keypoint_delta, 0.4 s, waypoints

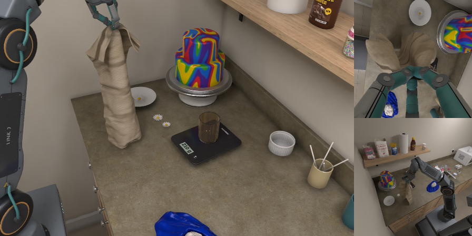R -188 390 932, 14 95 28, 98 -18 13, 0, tips 0 -4 148, 3 6 149, -11 4 147. Camera 844, 1 62 78, 100 -1 0

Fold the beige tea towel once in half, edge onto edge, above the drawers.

R500500500461507495539493505t500529479i467477467m532483474
